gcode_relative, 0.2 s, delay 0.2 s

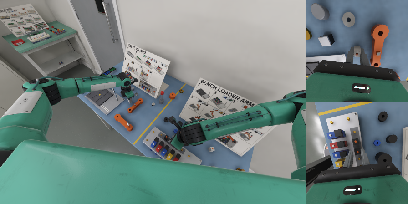R 339 -70 92, 16 27 -95, 86 -51 0, 25. L 621 260 27, 0 0 -100, -72 -70 0, 19. Base. Camera 128 11 715, 58 8 -81, 14 -99 0

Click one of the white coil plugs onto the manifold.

T2 G91 G1 X0.0 Y0.0 Z0.0 A0.0 B0.0 C0.0 S10.0
